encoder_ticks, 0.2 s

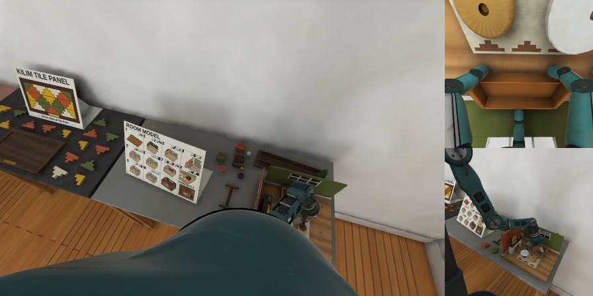R joints 31 15 65 -32 -67 -74, 450 -256 47, 36 0 -93, 49 85 18, 113, tips 0 -68 152, 56 32 152, -54 31 153. Torso joints 840. Base. Camera 97 17 922, 54 13 -83, 24 -97 0
2402,2223,2787,1681,1286,1208,113,0,-68,152,56,32,152,-54,31,153,840,0,0,2048

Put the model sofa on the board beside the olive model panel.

2398,2193,2890,1691,1227,1178,118,0,-65,152,62,36,151,-54,32,153,839,0,0,2048
